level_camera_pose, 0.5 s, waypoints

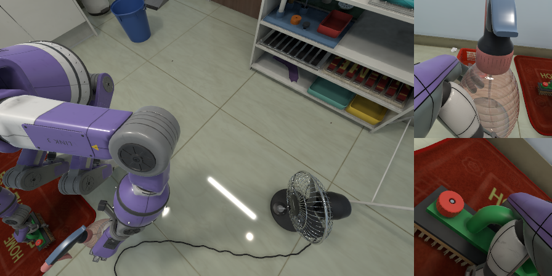R -955 992 -51, 0 100 6, -62 5 -78, 46, tips 16 11 124, 20 72 125, 4 72 125, -12 71 121. L -390 647 -36, -56 79 24, 37 -2 93, 81, tips 16 -1 124, 21 -96 125, 4 -97 125, -13 -91 121. Base. Camera 1013, -6 90 44, 100 6 0
R261748237500600506438505422046t500500500i500500500m500500500r500500500 L403662241444579524537498593081t500500500i500500500m500500500r500500500 B500500500

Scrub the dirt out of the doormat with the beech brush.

R254750246500600506438504422031t503545488i500476493m500490497r501494499 L403662241444579524537498593066t503456493i499531500m500515499r501501500 B500501502
